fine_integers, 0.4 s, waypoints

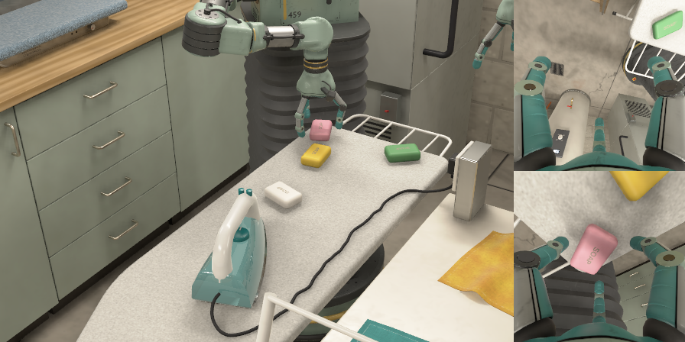R 347 -41 913, 0 0 -100, -34 -94 0, 99, tips 0 -58 147, 50 29 147, -50 29 147. L 542 364 1123, 0 0 -100, 0 -100 0, 142, tips 0 82 147, 71 -41 147, -71 -41 147. Camera 1985 -434 1799, -85 12 -52, 17 99 -4
34674,-4121,91258,-30928,5465,-6,9939,0,-5768,14658,5012,2864,14689,-5007,2864,14689,54225,36371,112252,31409,17,-18,14210,0,8201,14657,7108,-4106,14653,-7109,-4105,14653

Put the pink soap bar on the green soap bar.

34681,-4063,89868,-30934,5459,6,7023,0,-4294,14666,3519,2000,14690,-3514,2000,14690,54209,36363,112259,31408,15,-18,14210,0,8202,14656,7109,-4106,14653,-7109,-4105,14653
